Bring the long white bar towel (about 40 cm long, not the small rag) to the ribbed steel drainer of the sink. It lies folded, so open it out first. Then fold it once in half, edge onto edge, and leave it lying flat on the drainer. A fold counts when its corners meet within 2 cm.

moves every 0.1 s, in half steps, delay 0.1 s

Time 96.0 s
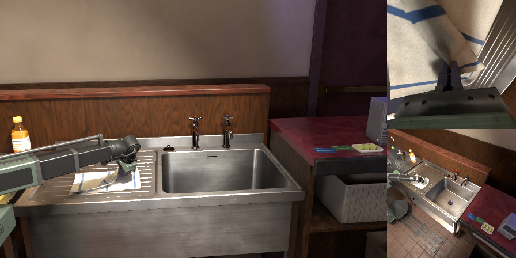C517 R416664603468586540446449567004e411622570

R520482478516520512500
R517484481512518508500
R512490487509514505500
R507494493
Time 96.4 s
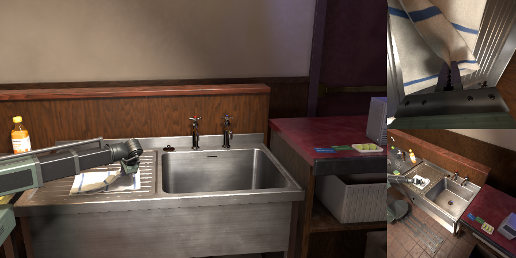C517 R420660598469578554460438567004e414622559

R503498497501502501500
hold
hold
hold
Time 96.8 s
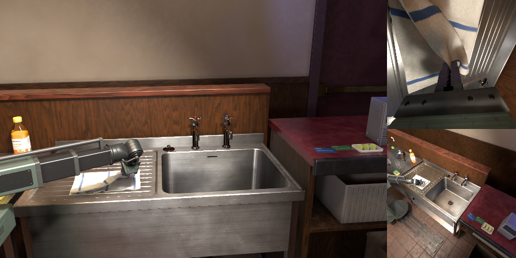C517 R420659598469578554461437567004e414621558

hold
hold
hold
R504500493501508501500
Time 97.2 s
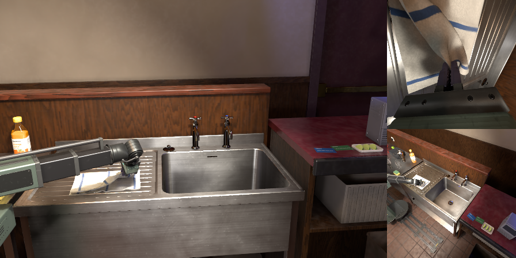C517 R420659598469578554461437567004e414621558

R510498485503514503500
R517496478503520503500
R520496472503526503500
R518498468501528501500
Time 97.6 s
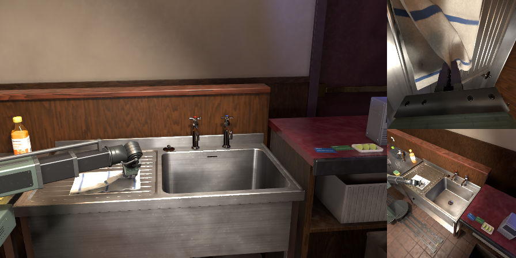C517 R424659593476576560472435571004e414622551

R518502468499528499500
R514504472497524497500
R509502481497516500500
R504502490499508501500
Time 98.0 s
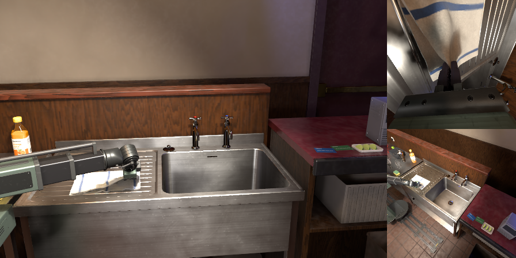C517 R427659587487577562485436576004e411622545

hold
hold
hold
hold
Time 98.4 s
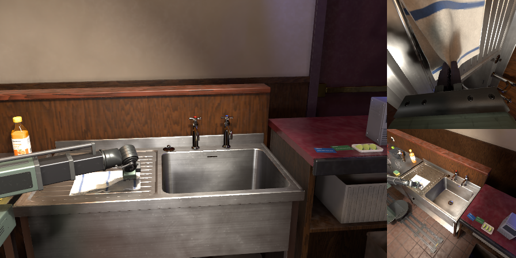C517 R427659587487577562485437576004e411622545

R501500499500502500500
hold
R501500501
hold
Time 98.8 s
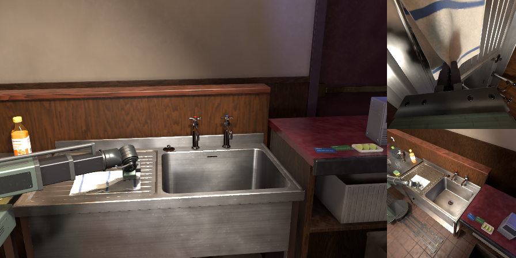C517 R427659587488577562486437576004e411622545

R500500500
R499500499500500500500
hold
R501506499494500497500
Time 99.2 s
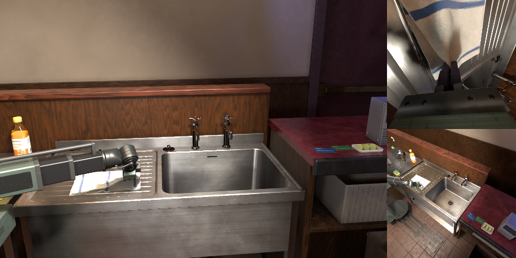C517 R427659587488577562486437576004e411622545

R501512496489500498500
R500518494481500497500
R501522493477500496500
R501522493474500496500
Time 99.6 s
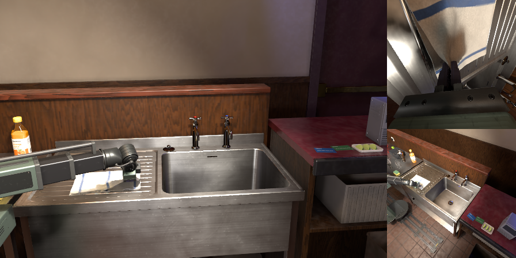C517 R427662586490584554484445582004e410622547

R500522494474500496500
R500516494480500495500
R500510497486498495510
R501506499491500498500
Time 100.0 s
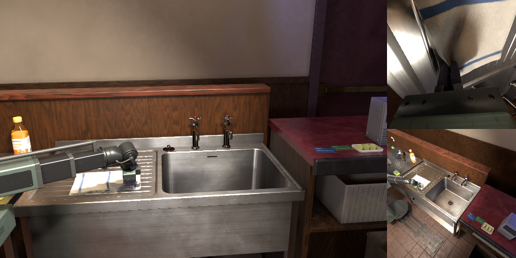C517 R427666585492591540482459590004e410622552

hold
hold
hold
hold
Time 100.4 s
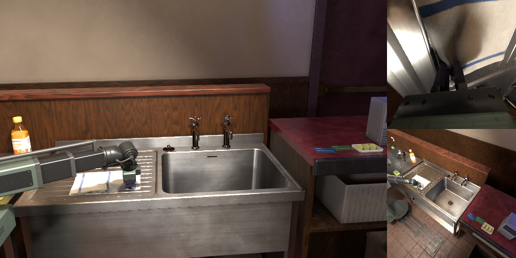C517 R427667585493592538482462591014e409622553

R500500500500500500512
hold
hold
hold
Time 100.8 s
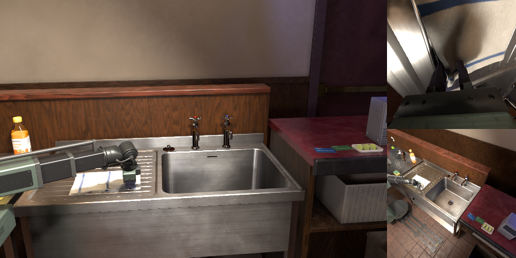C517 R427667585493592538482462591026e409622553

R499500499
R501502490496500499500
R503506481491500498503
R506504476493500499500
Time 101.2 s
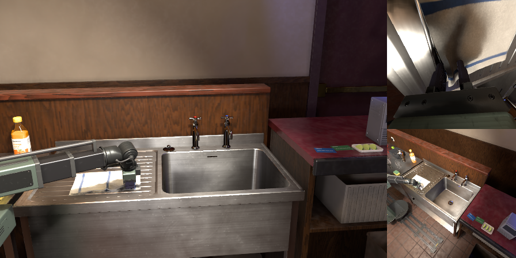C517 R427667582494594535482465592026e409622552

R507502471
R507496468506500503500
R504490471513500504500
R503492481511500502500
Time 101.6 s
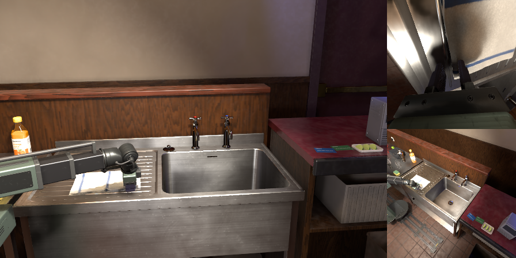C517 R429667576493592538483461591029e411622545

hold
hold
hold
hold
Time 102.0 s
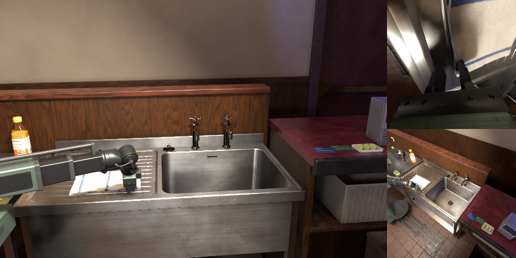C517 R429666575492591540483459590029e411622544

hold
R500496500
R500486500e500486500
R500472500e500472500
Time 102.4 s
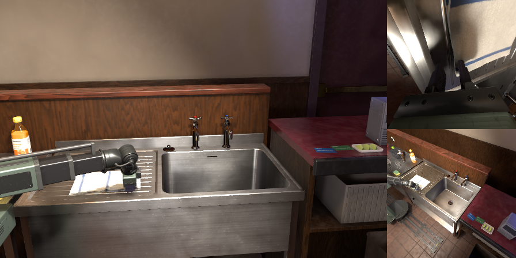C517 R429665575492591540483459590029e411620544

R500458500e500462497
R500446500e501456496
R500444500e501456496
R500446500e500458497
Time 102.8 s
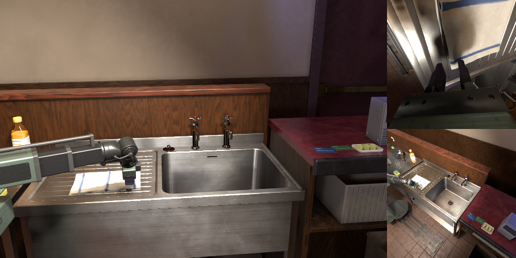C517 R429655575492591541483458589029e411611543

R500448500e500458500
R500446500e500458500
R500446500e501458499
R500448500e500458500
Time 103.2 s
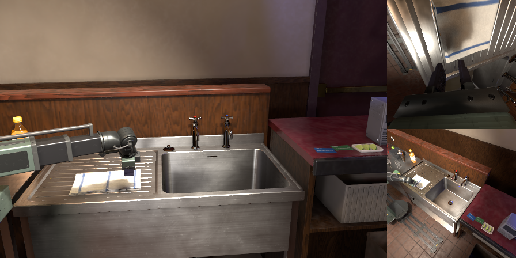C517 R429646575492591541483458589029e411603543

R500454500e500458503
R499468501e499466504
hold
R500500500
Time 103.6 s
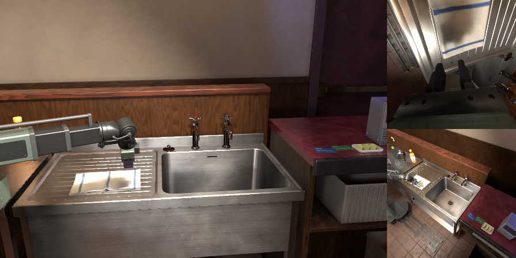C517 R429638575492591540483459590029e411594544

hold
hold
hold
R500494500
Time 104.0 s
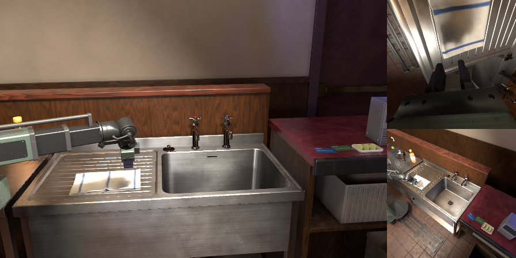C517 R429639575492591540483459590029e411594544

R500480500e500480500
R500464500e501466499
R500452500e500458497
R500444500e501456496
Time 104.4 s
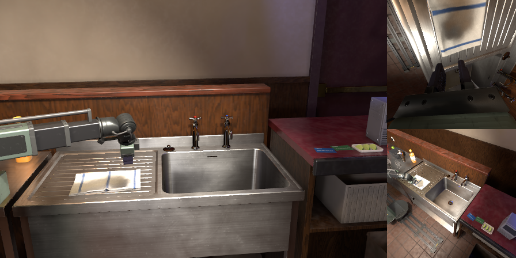C517 R429632575492591540483459590029e411587544

R500444500e501458496
R500446500e500458497
R500450500e500458500
R500460500e499458504
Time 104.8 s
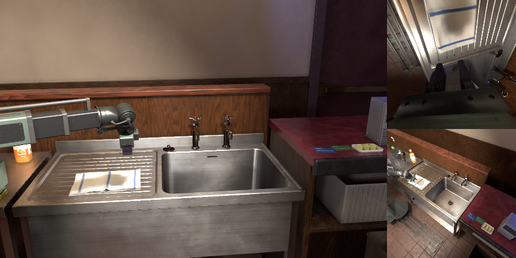C517 R429622575492591541483458589029e411577543

R500476500e500476503
hold
hold
hold
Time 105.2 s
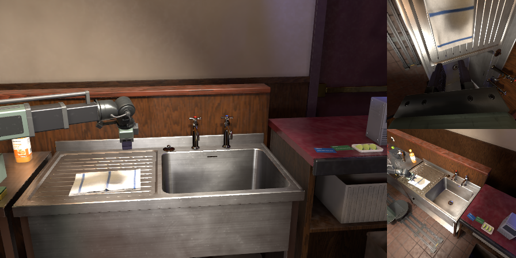C517 R429619575492591540483459590029e411574544

hold
R500500500500500500540
R500500500500500500540
R500500500500500500540
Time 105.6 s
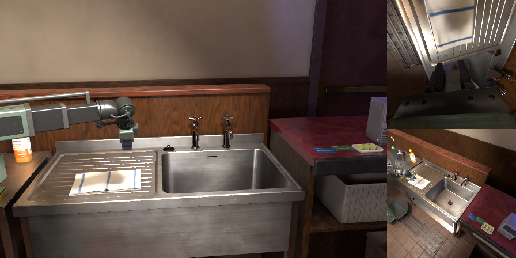C517 R429619575492591540483459590029e411574544

R500500500500500500540
R500500500500500500540
R500500500500500500533
hold
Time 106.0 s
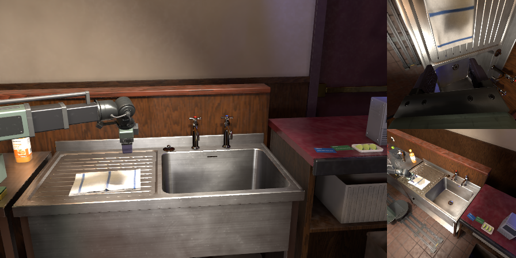C517 R429619575492591540483459590069e411574544

hold
hold
hold
hold
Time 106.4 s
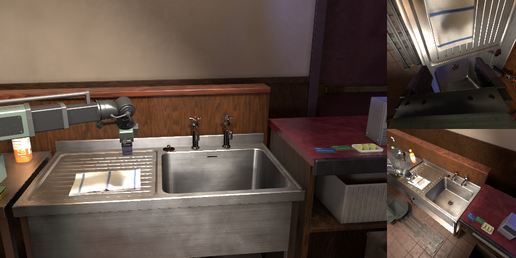C517 R429619575492591540483459590090e411574544

hold
hold
hold
hold
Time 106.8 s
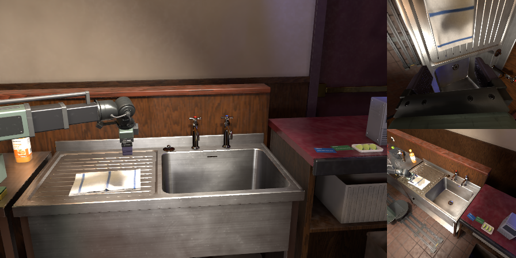C517 R429619575492591540483459590090e411574544

hold
hold
hold
hold
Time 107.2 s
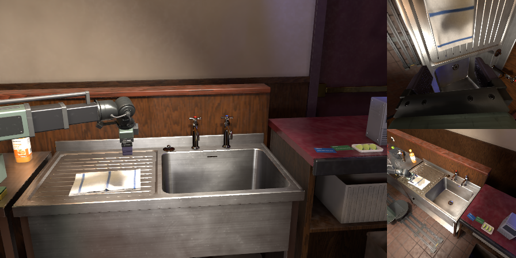C517 R429619575492591540483459590090e411574544

hold
hold
hold
hold
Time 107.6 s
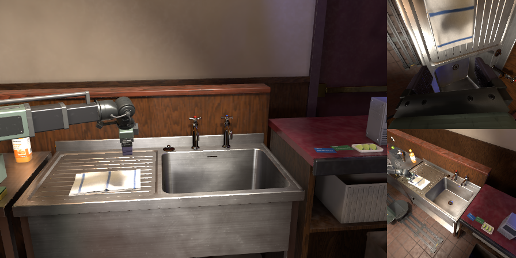C517 R429619575492591540483459590090e411574544

hold
hold
hold
hold
